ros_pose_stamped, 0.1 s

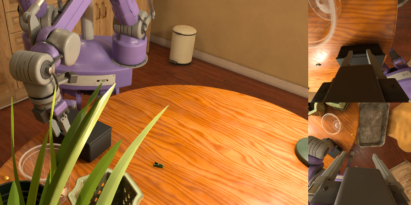R 529 -236 360, 0 0 -100, 0 -100 0, 80. L 470 -31 72, -22 17 -96, -63 -78 0, 41. Camera 1129 85 600, -83 15 -53, 13 99 9
right_pose: {position: {x: 0.5292, y: -0.2355, z: 0.3597}, orientation: {x: -1.000, y: 0.000, z: 0.000, w: 0.000}}
right_gripper: {position: 0.0800}
left_pose: {position: {x: 0.4700, y: -0.0315, z: 0.0721}, orientation: {x: -0.934, y: 0.328, z: 0.133, w: 0.047}}
left_gripper: {position: 0.0411}

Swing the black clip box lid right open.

right_pose: {position: {x: 0.5292, y: -0.2356, z: 0.3597}, orientation: {x: -1.000, y: 0.000, z: 0.000, w: 0.000}}
left_pose: {position: {x: 0.4701, y: -0.0317, z: 0.0723}, orientation: {x: -0.934, y: 0.329, z: 0.133, w: 0.047}}
left_gripper: {position: 0.0376}
